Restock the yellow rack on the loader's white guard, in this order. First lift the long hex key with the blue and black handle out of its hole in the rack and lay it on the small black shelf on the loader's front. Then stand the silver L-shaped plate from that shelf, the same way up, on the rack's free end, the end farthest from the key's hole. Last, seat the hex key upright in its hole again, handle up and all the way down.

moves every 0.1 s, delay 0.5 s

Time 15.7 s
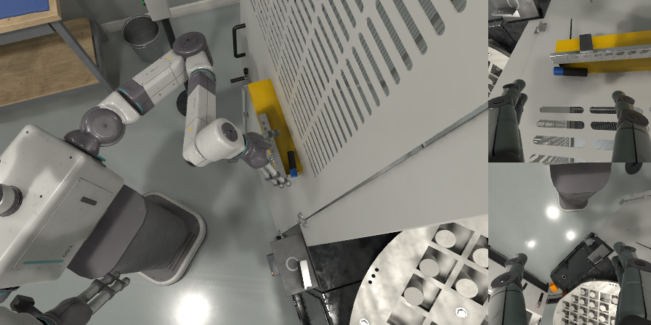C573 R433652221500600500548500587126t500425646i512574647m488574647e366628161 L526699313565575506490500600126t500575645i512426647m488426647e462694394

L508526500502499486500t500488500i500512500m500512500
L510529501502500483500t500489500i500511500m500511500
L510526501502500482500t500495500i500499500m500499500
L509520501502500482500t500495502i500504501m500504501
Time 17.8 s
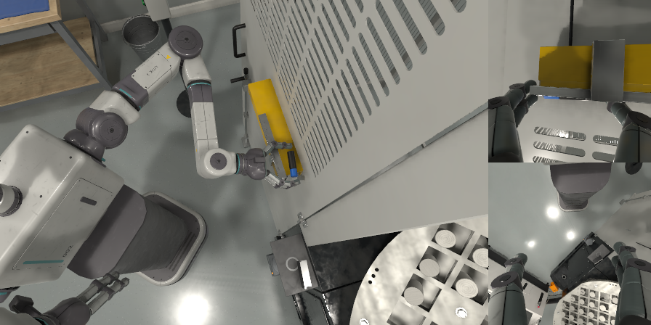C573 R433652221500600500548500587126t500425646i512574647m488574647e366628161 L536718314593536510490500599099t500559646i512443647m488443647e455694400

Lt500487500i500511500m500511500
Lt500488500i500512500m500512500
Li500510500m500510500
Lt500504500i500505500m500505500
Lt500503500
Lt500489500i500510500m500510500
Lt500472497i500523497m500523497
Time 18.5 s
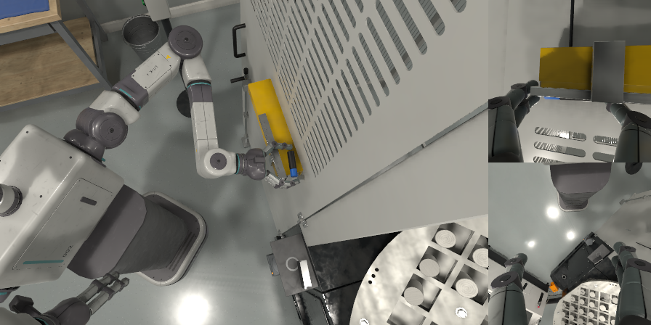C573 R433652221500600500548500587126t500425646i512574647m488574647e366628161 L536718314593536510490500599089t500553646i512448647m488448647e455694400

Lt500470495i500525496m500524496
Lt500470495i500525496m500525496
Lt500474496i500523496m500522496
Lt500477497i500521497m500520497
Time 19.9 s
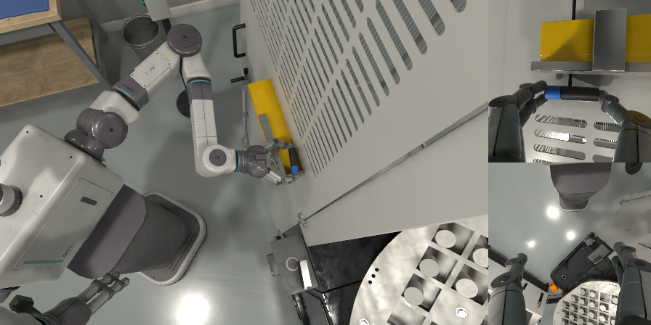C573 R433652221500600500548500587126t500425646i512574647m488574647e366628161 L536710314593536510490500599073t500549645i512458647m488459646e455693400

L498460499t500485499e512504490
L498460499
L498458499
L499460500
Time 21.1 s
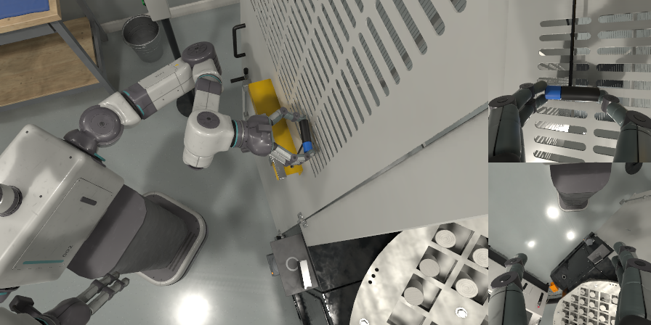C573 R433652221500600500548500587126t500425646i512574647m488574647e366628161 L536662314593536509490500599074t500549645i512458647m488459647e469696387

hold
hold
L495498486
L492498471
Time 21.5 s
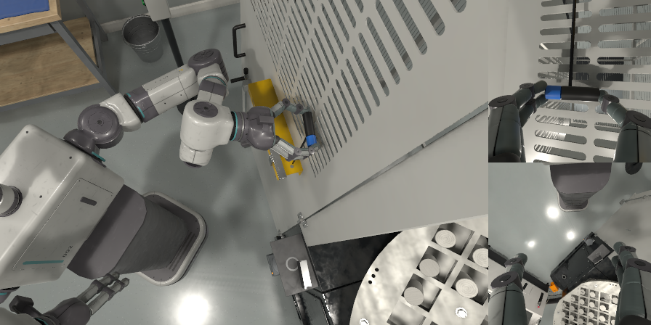C573 R433652221500600500548500587126t500425646i512574647m488574647e366628161 L536653314593536509490500599074t500549645i512459647m488459647e474694380

L490502456498499500500e523500460
L489507448496498501500e518484468
L489519450493495502500e510469483
L490531462489491504500e503465495
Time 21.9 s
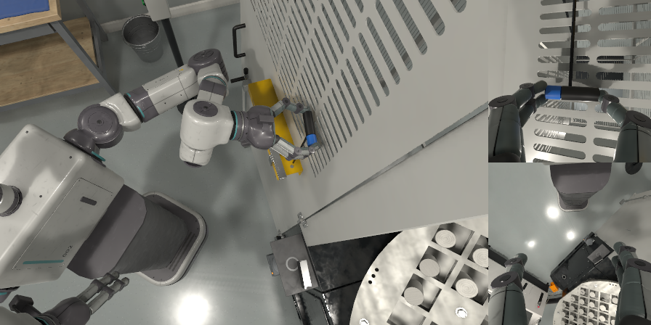C573 R433652221500600500548500587126t500425646i512574647m488574647e366628161 L536653314593536510490500599074t500549645i512459647m488459647e474694380

L493545476484489506500e501478497
L495551484481487507500e501491497
L497556487480487508500e502502495
L497556486480487508500e503512494
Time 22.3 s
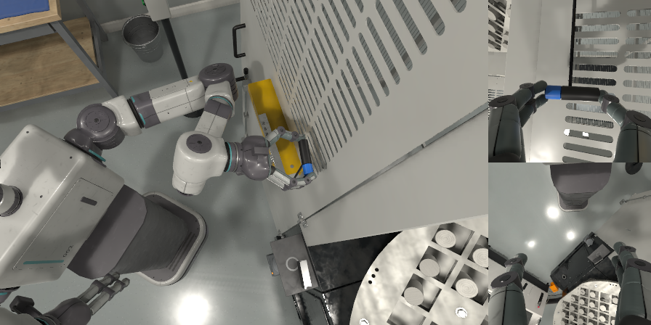C573 R434652221500600500548500587126t500425646i512574647m488574647e366628161 L533655295592537510488503599074t500549645i512459647m488459647e482693367

L497556485480486508500
L497555485480486508500
L496554486480486507500
L496555487480486507500e500524495
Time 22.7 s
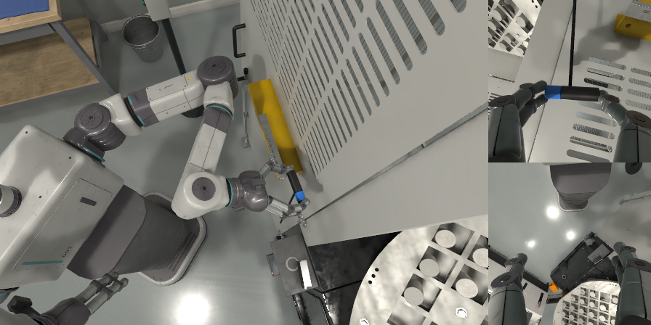C573 R433652221500600500548500587126t500425646i512574647m488574647e366627161 L530675285587547516470523593074t500549645i512459647m488459647e483683365

L496555487480486507500e499523497
L496554487480486508500
L496556486480486508500
L497554487480487507500
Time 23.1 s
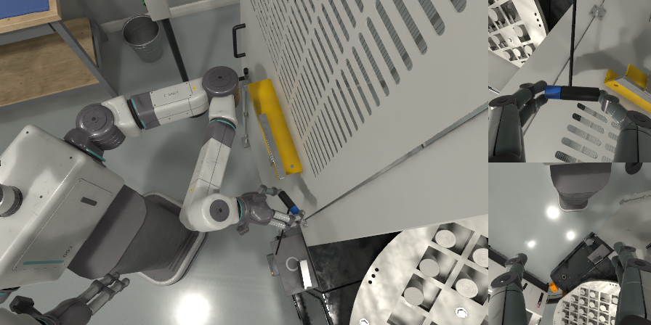C573 R433652221500600500548500587126t500425646i512574647m488574647e366628161 L530699279577561517450543575074t500549645i512459647m488459647e484690361

L497555487480487507500e493523502
L497556487480486507500e493522503
L497554487480486507500
L496555488481487507500
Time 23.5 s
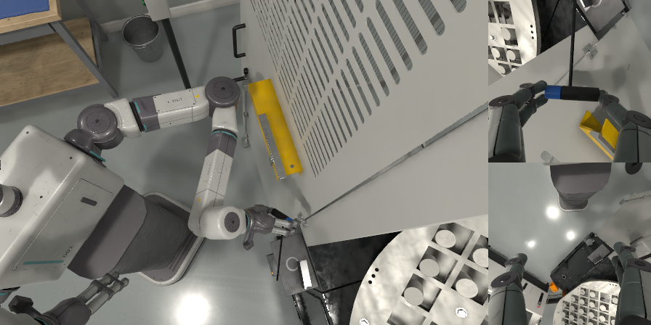C573 R433652221500600500548500587126t500425646i512574647m488574647e366628161 L528723274567573513432554549073t500549645i512459647m488459647e484700360

L496555487480487507500
L497555487480486507500
L497555488480486507500e488521503
L497555489481487508500e488520503
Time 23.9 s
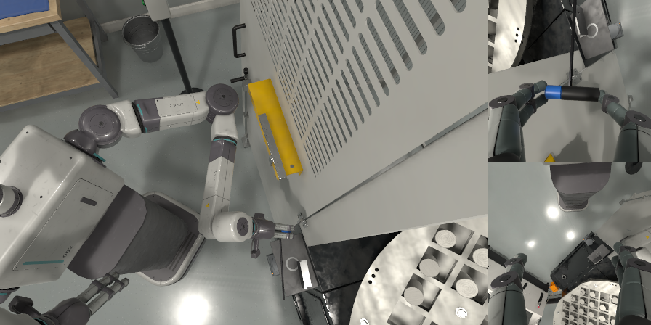C573 R433652221500600500548500587126t500425646i512574647m488574647e366628161 L528746268558582503419556518073t500549645i512459647m488459647e481710360

L500557493482488511500e488519503
L504557499484491515500e489517502
L509551505488494517500e493510501
L511544510491498518500e498505498
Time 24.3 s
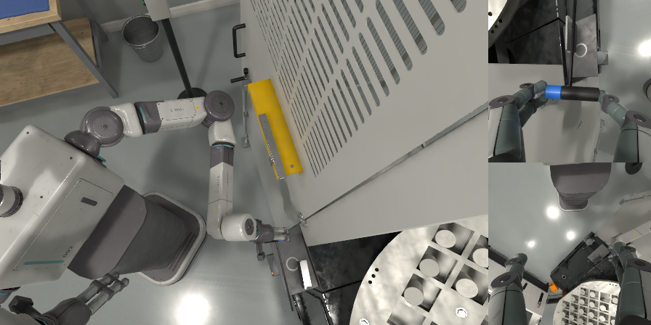C573 R433652221500600500548500587126t500425646i512574647m488574647e366628161 L527770262549586491413548486073t500549645i512459647m488459647e477721361

L510534510494500516500
L508526508496500512500
L505518503497500507500
L504515502499500504500
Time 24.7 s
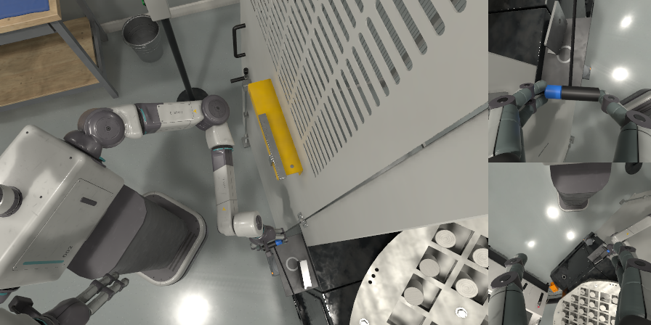C573 R433652221500600500548500587126t500425646i512574647m488574647e366628161 L527795260536590477411526462073t500549645i512459647m488459647e472729362

L503511500500500502500
L503510498500500501500
L503510498
L503509498
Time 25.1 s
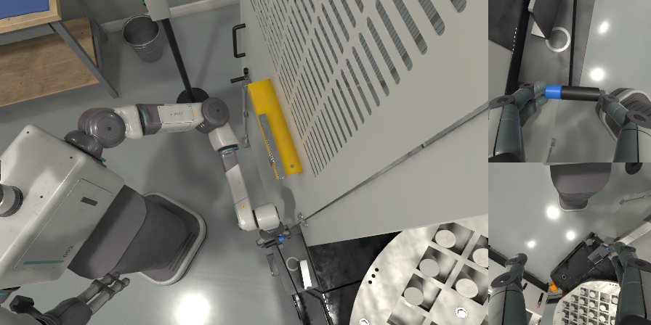C573 R433652221500600500548500587126t500425646i512574647m488574647e366628161 L531809263517594470408504460073t500549645i512459647m488459647e472731361

L501505498
hold
hold
Lt500488500i500510499m500509499
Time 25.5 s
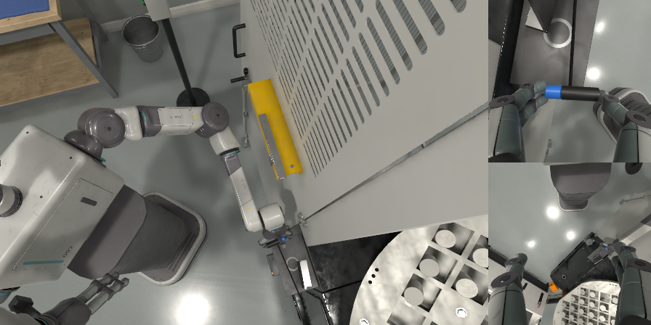C573 R433652221500600500548500587126t500425646i512574647m488574647e366628161 L533815263514594469408500460073t500549645i512459647m488459647e472733358

Lt500495500i500504500m500504500
Lt500501500i500499500m500499500
Lt500501500i500499500m500499500
Lt500501500i500498500m500498500
Lt500502500i500498500m500498500
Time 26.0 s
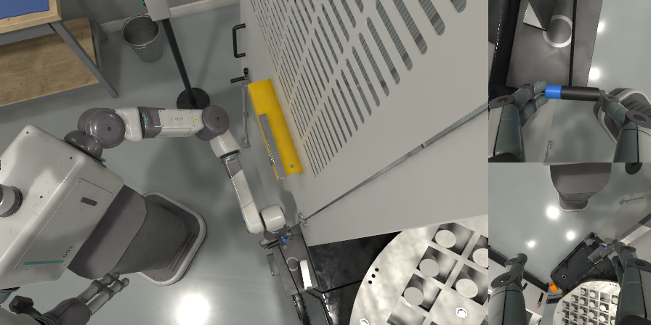C573 R433652221500600500548500587126t500425646i512574647m488574647e366628161 L534817262514594469408501460075t500550645i512458647m488458647e471734355

L499499500t500504500i500495500m500495500
Lt500509500i500488500m500488500
Lt500507500i500488500m500488500
Lt500503500
hold
Lt500499500
hold
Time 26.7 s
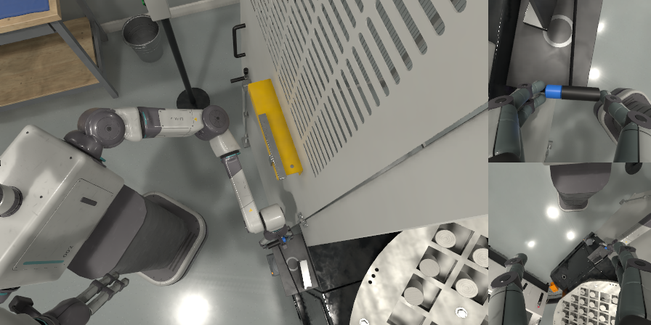C573 R433652221500600500548500587126t500425646i512574647m488574647e366628161 L534818263514594469408501460087t500556645i512451647m488452647e471734355

hold
L499497500
L498488502
L497477504500501500500
L498466496501503499500
L501461484502505497500e511487493
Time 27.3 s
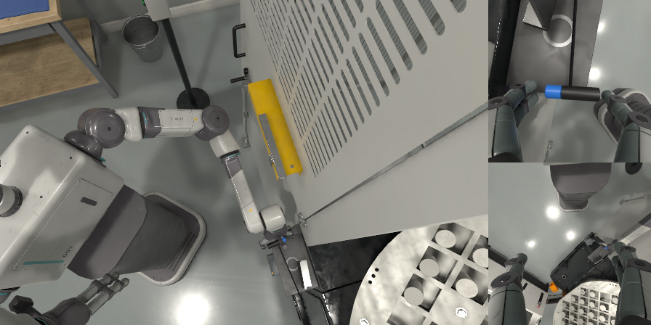C573 R433652221500600500548500587126t500425646i512574647m488574647e366628161 L534818263514594469408501460097t500558645i512443647m488444647e471734355

L506459472504507496500
L510462467505508496500
L518468461505509495500
L526479461505509495500
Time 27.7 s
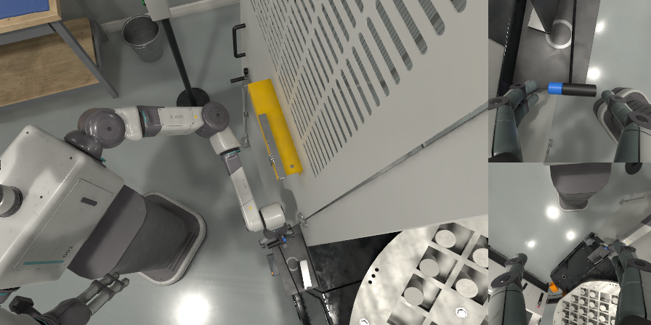C573 R433652221500600500548500587126t500425646i512574647m488574647e366628161 L533812263514594469408501461097t500558645i512443647m488444647e472733358

L529487465505509495500
L527491470504508495500
L522494477503506496500
L515496484502504497500
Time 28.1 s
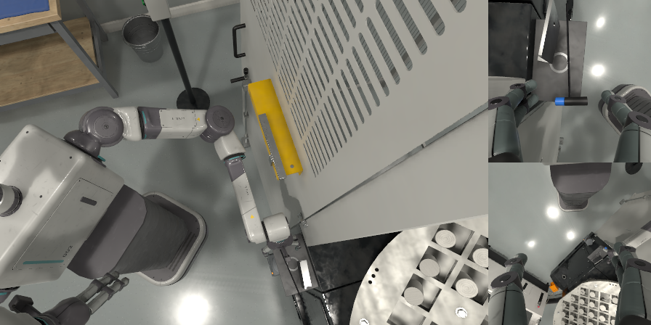C573 R433652221500600500548500587126t500425646i512574647m488574647e366628161 L537796252516595473405508471097t500558645i512443647m488444647e477728351

L508497492
hold
hold
hold
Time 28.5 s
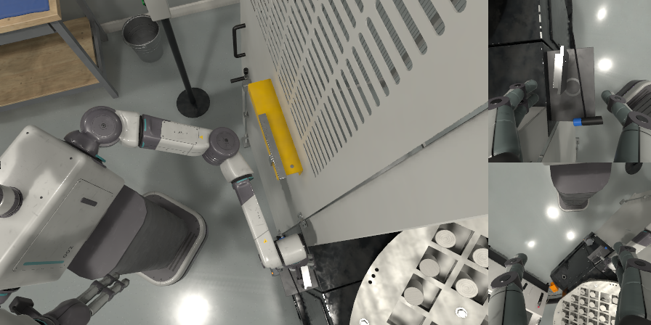C573 R433652221500600500548500587126t500425646i512574647m488574647e366628161 L549792238519595476403515483097t500558645i512443647m488444647e481725332

hold
hold
hold
L499499501
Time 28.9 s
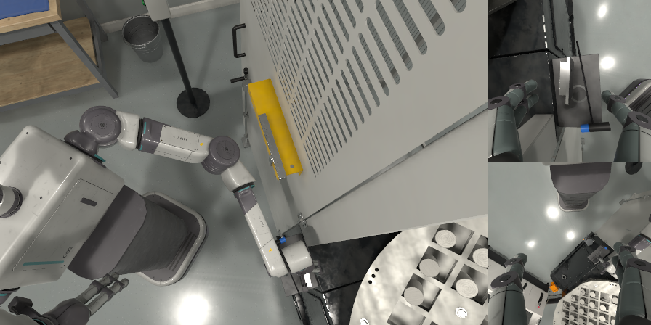C573 R433652221500600500548500587126t500425646i512574647m488574647e366628161 L552791235520595477403517486097t500558645i512443647m488444647e481724324

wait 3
L501510498t500495500i500504500m500504500
L504521495501500500500t500489500i500510500m500510500e497501479
L504526494t500488500i500512500m500512500
L505521494i500512500m500512500
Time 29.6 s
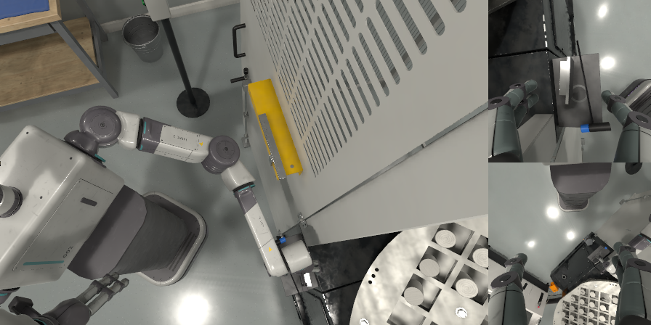C573 R433652221500600500548500587126t500425646i512574647m488574647e366628161 L553792235520595477403517486097t500558645i512443647m488444647e481724324

L503520495t500495500i500512500m500512500
L502515496t500496500i500512500m500512500
L501508499t500495500i500512500m500512500
Lt500493500i500512500m500512500
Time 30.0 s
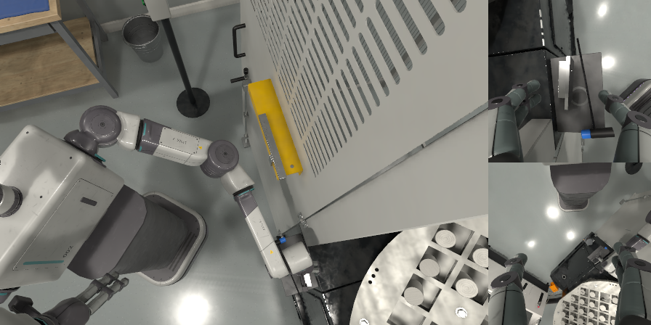C573 R433652221500600500548500587126t500425646i512574647m488574647e366628161 L554798234520595478402517486084t500551645i512449647m488450647e481725321

L499499501t500489500i500512500m500512500
Lt500488500i500505500m500505500
Lt500488500i500505500m500504500
Lt500499500i500502500
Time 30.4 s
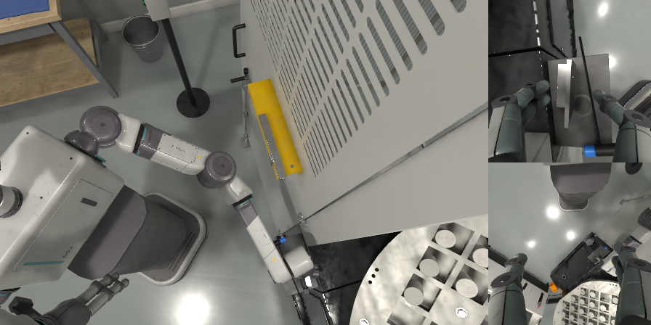C573 R433652221500600500548500587126t500425646i512574647m488574647e366628161 L556806232520596478403517486063t500544645i512464647m488464647e478726312

Lt500493498i500509498m500509498
Lt500497500i500503500m500503500
Lt500496500i500505500m500505500
Lt500497501i500503501m500503501
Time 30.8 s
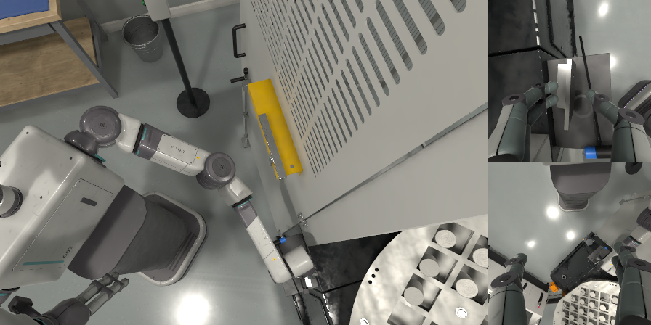C573 R433652221500600500548500587126t500425646i512574647m488574647e366628161 L556806232520595478403517486040t500532646i512475647m488475647e478726311

Lt500496500i500505500m500504500
Lt500496500i500505500m500505500
Lt500495500i500505500m500505500
Lt500496500i500505500m500505500
